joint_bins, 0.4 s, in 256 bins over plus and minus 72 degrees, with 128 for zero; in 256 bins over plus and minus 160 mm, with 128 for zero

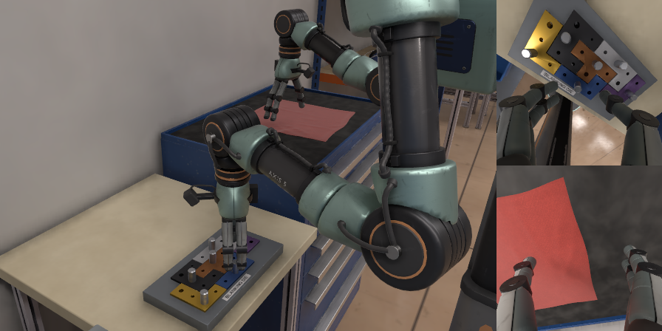R joints 27 0 87 0 -115 -90, 544 -238 1033, 0 0 -100, 0 100 0, 126, tips 0 -75 146, 12 74 147, -12 74 147. L joints -25 9 127 11 -101 142, 285 250 939, 2 -5 -100, 72 -70 5, 61, tips 0 39 145, 12 -39 146, -12 -38 147. Torso joints 885. Base. Camera -161 718 1416, 60 -68 -43, -74 -67 2

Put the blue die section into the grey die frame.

128 128 128 128 128 128 255 128 128 128 128 128 128 128 128 128 135 142 136 140 114 139 123 128 128 128 128 128 128 128 128 128 128 128 128 128
